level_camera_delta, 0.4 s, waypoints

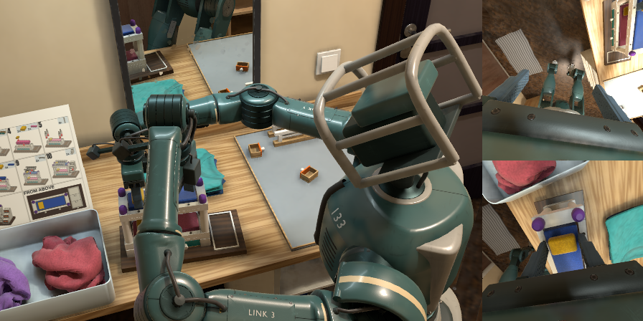R -265 1010 1050, 0 100 0, -19 0 98, 52. L -125 771 767, 0 100 0, 28 0 96, 110. Base. Camera 1205, -1 65 76, 100 1 0

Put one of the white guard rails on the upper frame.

R502483503500500500500 L500500500
